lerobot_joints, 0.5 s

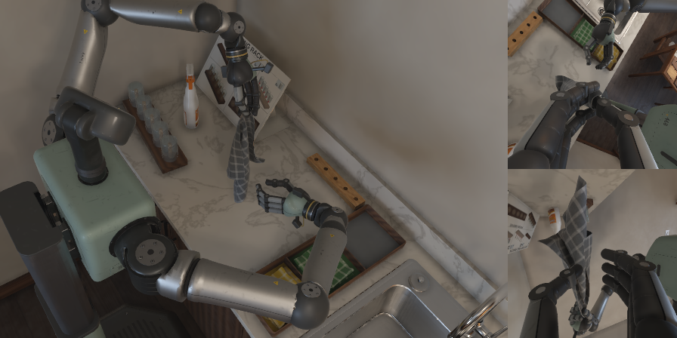R joints 92 55 -111 94 -7 67 -24, 510 -102 1152, -30 94 -18, -95 -30 1, 28, tips 0 -24 145, 23 22 147, 0 22 146, -23 22 147. L joints 145 27 -122 92 -43 61 -148, 522 34 1355, -6 -49 -87, -83 -46 32, 0, tips 0 5 146, 23 1 146, 0 -11 149, -23 1 146. Torso joints 810. Base. Camera -126 -767 2320, 42 49 -76, 81 -59 8
{"right_j1.pos": 92.4, "right_j2.pos": 54.9, "right_j3.pos": -111.4, "right_j4.pos": 93.6, "right_j5.pos": -7.1, "right_j6.pos": 67.1, "right_j7.pos": -24.2, "right_grip.pos": 22, "right_thumb_x.pos": 0.0, "right_thumb_y.pos": -23.7, "right_thumb_z.pos": 144.9, "right_index_x.pos": 23.0, "right_index_y.pos": 21.8, "right_index_z.pos": 146.8, "right_middle_x.pos": 0.0, "right_middle_y.pos": 22.0, "right_middle_z.pos": 146.5, "right_ring_x.pos": -23.0, "right_ring_y.pos": 22.2, "right_ring_z.pos": 146.7, "left_j1.pos": 145.0, "left_j2.pos": 26.8, "left_j3.pos": -122.3, "left_j4.pos": 91.8, "left_j5.pos": -43.0, "left_j6.pos": 61.2, "left_j7.pos": -148.4, "left_grip.pos": 0, "left_thumb_x.pos": 0.0, "left_thumb_y.pos": 4.8, "left_thumb_z.pos": 145.7, "left_index_x.pos": 23.0, "left_index_y.pos": 1.5, "left_index_z.pos": 146.1, "left_middle_x.pos": 0.0, "left_middle_y.pos": -10.9, "left_middle_z.pos": 149.3, "left_ring_x.pos": -23.0, "left_ring_y.pos": 1.3, "left_ring_z.pos": 145.7, "t1.pos": 809.7, "forward.pos": 0.0, "left.pos": 0.0, "turn_left.pos": 0.0}

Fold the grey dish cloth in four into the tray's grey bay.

{"right_j1.pos": 92.5, "right_j2.pos": 53.9, "right_j3.pos": -111.1, "right_j4.pos": 92.6, "right_j5.pos": -7.3, "right_j6.pos": 68.1, "right_j7.pos": -24.0, "right_grip.pos": 22, "right_thumb_x.pos": 0.0, "right_thumb_y.pos": -24.7, "right_thumb_z.pos": 144.8, "right_index_x.pos": 23.0, "right_index_y.pos": 22.1, "right_index_z.pos": 146.9, "right_middle_x.pos": 0.0, "right_middle_y.pos": 22.3, "right_middle_z.pos": 146.5, "right_ring_x.pos": -23.0, "right_ring_y.pos": 22.5, "right_ring_z.pos": 146.7, "left_j1.pos": 145.1, "left_j2.pos": 25.5, "left_j3.pos": -123.8, "left_j4.pos": 90.1, "left_j5.pos": -42.2, "left_j6.pos": 64.0, "left_j7.pos": -151.8, "left_grip.pos": 0, "left_thumb_x.pos": 0.0, "left_thumb_y.pos": -0.7, "left_thumb_z.pos": 143.2, "left_index_x.pos": 23.0, "left_index_y.pos": 2.2, "left_index_z.pos": 145.8, "left_middle_x.pos": 0.0, "left_middle_y.pos": -2.0, "left_middle_z.pos": 146.1, "left_ring_x.pos": -23.0, "left_ring_y.pos": 1.7, "left_ring_z.pos": 146.0, "t1.pos": 809.7, "forward.pos": 0.0, "left.pos": -0.1, "turn_left.pos": 0.0}
